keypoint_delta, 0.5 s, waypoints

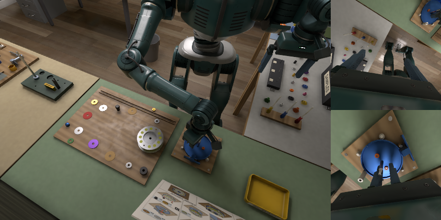R 127 646 308, 0 100 0, -72 0 -69, 19. L 390 405 456, 0 100 0, -98 0 19, 110. Base. Camera 681, 2 81 58, 100 -2 0

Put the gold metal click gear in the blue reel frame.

R415468541 L500500500 B500500500
